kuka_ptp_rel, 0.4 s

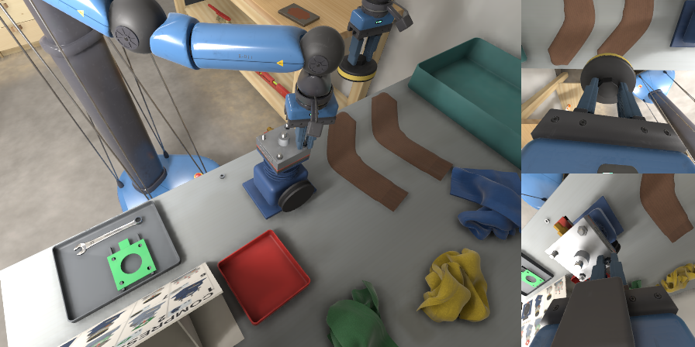R joints -18 54 42 0 -96 -110, 684 -23 1078, 0 0 -100, 79 61 0, 12. L joints 8 49 56 0 -105 135, 689 299 1107, 0 0 -100, -60 -80 0, 36. Torso joints 829. Base. Camera 827 -452 1589, -29 49 -82, 86 51 0

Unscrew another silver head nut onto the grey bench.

R: PTP_REL {A1 0.07, A2 -0.32, A3 0.64, A4 0.06, A5 0.06, A6 -48.43}
R: GRIP(0.2)
L: PTP_REL {A1 -0.01, A2 0.03, A3 -0.08, A4 -0.01, A5 0.04, A6 0.01}
L: GRIP(0.0)
